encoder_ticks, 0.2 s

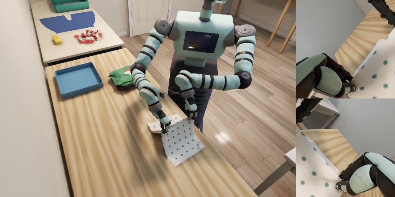R joints 53 29 -23 77 79 -77 2, 623 -116 117, 10 9 -99, 66 74 14, 0, tips 12 29 105, 18 41 105, 3 43 105. L joints 77 15 -69 86 88 -147 169, 519 -1 119, 10 10 -99, -80 -58 -14, 1, tips 12 -28 105, 18 -41 105, 2 -41 105. Torso joints 254. Base. Camera 1170 -85 851, -70 -15 -69, -22 98 1
2648,2375,1785,2921,2947,1170,2076,0,12,29,105,18,41,105,3,43,105,2919,2221,1266,3028,3045,374,3966,1,12,-28,105,18,-41,105,2,-41,105,254,0,0,2048

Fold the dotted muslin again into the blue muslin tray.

2641,2388,1806,2961,2958,1178,2082,0,15,53,95,16,27,99,4,36,102,3037,2246,1158,3044,3141,420,4013,0,15,-52,95,16,-27,98,4,-34,102,254,0,0,2048
